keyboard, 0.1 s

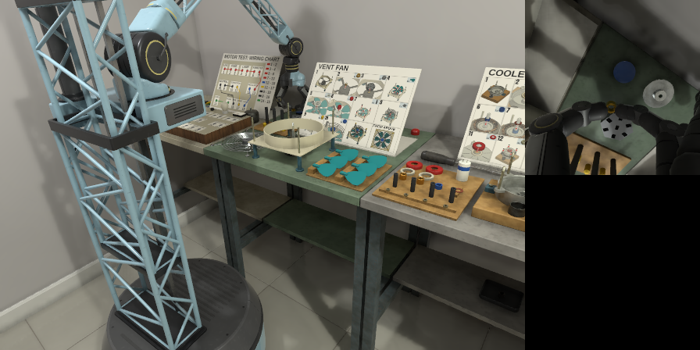R 110 482 1631, 1 100 3, 97 0 -23, 10, tips 0 -19 158, 30 126 156, 0 14 160, -30 121 160. Camera 1322, -4 45 89, 100 8 0

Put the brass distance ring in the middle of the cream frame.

> a10 r12 s17 q4 x10
